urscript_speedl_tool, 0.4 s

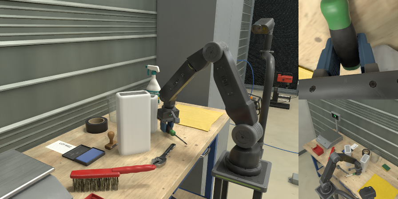R 89 488 1095, -7 99 9, -88 -2 -47, 29. Camera 520, 0 29 96, 100 -1 0

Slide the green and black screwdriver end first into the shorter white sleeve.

speedl(in_tool([-0.009, -0.048, -0.184, -0.47, -0.14, -0.40]), a=5)
rq_move(255)
